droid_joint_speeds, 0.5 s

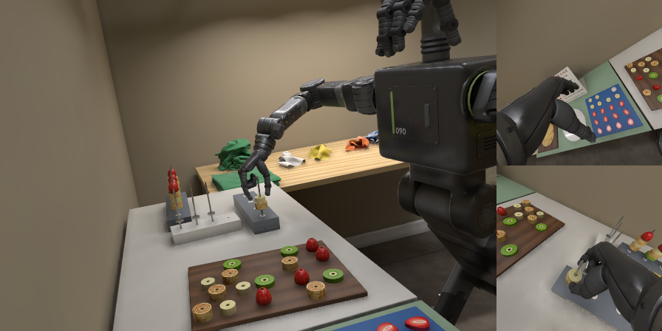R joints 79 94 -94 126 -106 36 -135, 372 -323 110, 0 37 -93, 100 0 0, 26, tips 15 19 124, 15 75 126, 7 44 72, -10 40 62, -21 39 56. L joints 118 62 -56 104 91 -115 40, 361 327 484, 0 0 -100, -100 1 0, 96, tips 15 12 123, 21 -106 124, 4 -106 125, -13 -107 122, -28 -104 102. Torso joints 336. Base. Camera 785 761 480, -33 -91 -23, -92 37 -13

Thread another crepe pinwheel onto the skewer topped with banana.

[0.15, -0.22, 0.31, 0.13, 0.14, 0.41, 0.18, 0.68, 0.000, 0.000, 0.000, 0.000, 0.000, 0.000, 0.000, 0.000, 0.000, 0.000, 0.000, 0.008, 0.001, 0.000, 0.002, 0.00, 0.00, 0.00, 0.00, 0.00, 0.00, 0.00, 0.00, 0.000, 0.000, 0.000, 0.000, 0.000, 0.000, 0.000, 0.000, 0.000, 0.000, 0.000, 0.000, 0.000, 0.000, 0.000, 0.000, 0.000, 0.000, 0.000]
